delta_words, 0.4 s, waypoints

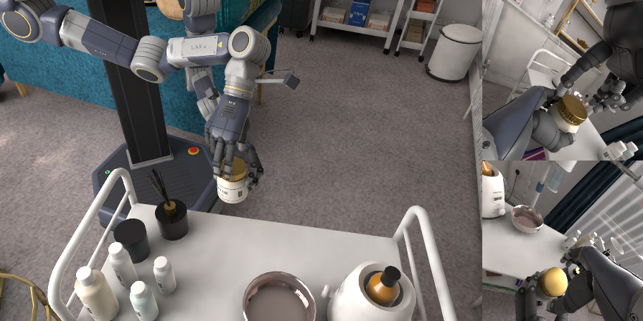R -10 530 557, 0 100 0, -39 0 -92, 78, tips 15 0 124, 24 93 126, 6 94 126, -10 40 66, -22 39 60. L -14 590 558, -25 27 -93, -96 5 28, 61, tips 16 -13 124, 21 -88 125, 4 -90 125, -12 -88 122, -27 -85 109. Camera 1287, 1 69 72, 100 -1 0

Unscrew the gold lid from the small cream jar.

R down 21 tipaway 0 open 1t500500500i500500500m500500500r500500500l500500500 L up 1 tipaway 0 close 15t504446477i498535494m501520496r502508499l500500500
